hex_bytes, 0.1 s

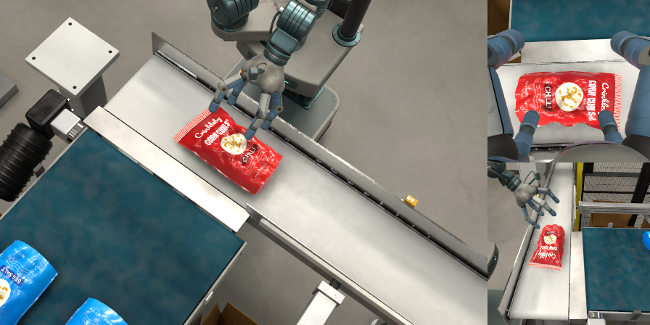R 120 1286 668, -41 73 -54, -24 49 84, 129, tips 0 -75 158, 73 0 158, 0 72 158, -73 0 158. Camera 1488, 9 92 39, 100 -10 0

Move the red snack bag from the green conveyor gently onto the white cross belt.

8217E47E281080B7F411A8007EF8058118008058008108057EF800805
